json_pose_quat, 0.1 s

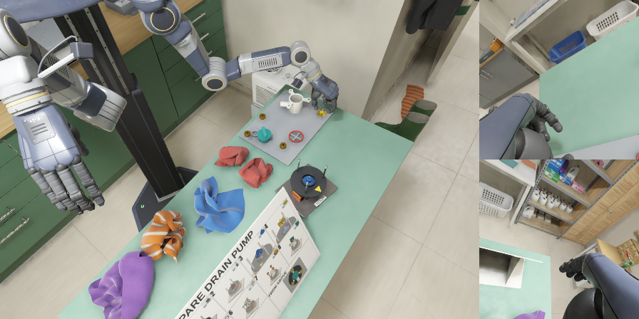R 544 -59 527, 0 0 -100, 100 0 0, 96, tips 15 -12 123, 21 106 124, 4 106 125, -13 107 122, -28 104 102. L 313 661 107, 0 0 -100, -77 -64 0, 20, tips 14 -22 124, 15 -71 125, 7 -44 74, -10 -40 66, -21 -39 59. Base. Camera 929 82 966, -54 20 -82, 44 90 -7
{"right": {"position": [0.544, -0.059, 0.527], "rotation": [0.000, -0.707, -0.707, 0.001], "gripper": 0.096, "thumb": [0.015, -0.012, 0.123], "index": [0.021, 0.106, 0.124], "middle": [0.004, 0.106, 0.125], "ring": [-0.013, 0.107, 0.122], "little": [-0.028, 0.104, 0.102]}, "left": {"position": [0.313, 0.661, 0.107], "rotation": [0.001, 0.905, -0.426, 0.002], "gripper": 0.020, "thumb": [0.014, -0.022, 0.124], "index": [0.015, -0.071, 0.125], "middle": [0.007, -0.044, 0.074], "ring": [-0.010, -0.040, 0.066], "little": [-0.021, -0.039, 0.059]}, "base": [0.000, 0.000, 0.000]}

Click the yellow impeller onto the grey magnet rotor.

{"left": {"position": [0.280, 0.689, 0.083], "rotation": [0.000, 0.899, -0.438, -0.002], "thumb": [0.015, -0.022, 0.124], "middle": [0.006, -0.044, 0.074], "little": [-0.022, -0.039, 0.059]}}
